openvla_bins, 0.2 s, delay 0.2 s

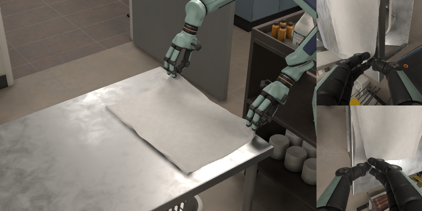R 66 -141 2201, -34 89 31, -74 -5 -68, 0, tips 0 -7 178, 15 5 179, -15 9 179. L 352 68 1927, -57 82 8, 59 34 74, 0, tips 0 6 177, 15 -6 178, -15 -7 178. Camera 1191, 0 -82 -57

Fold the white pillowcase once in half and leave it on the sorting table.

126 120 120 126 127 129 1 128 128 128 128 128 128 128 128 128 122 120 117 133 132 123 0 128 128 128 128 128 128 128 128 128
